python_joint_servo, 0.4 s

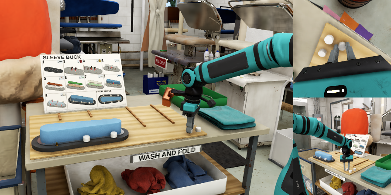R joints 18 -12 126 0 66 -33, 483 -139 27, 0 0 -100, -25 97 0, 23. Base. Camera -37 863 490, 58 -76 -29, -79 -61 4
arm.servo_j([0.320, -0.207, 2.192, 0.002, 1.152, -0.574])
arm.gripper.move(0.023)
base.move(0.000, 0.000, 0.000)

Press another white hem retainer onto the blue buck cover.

arm.servo_j([0.319, -0.211, 2.183, 0.003, 1.166, -0.573])
arm.gripper.move(0.015)
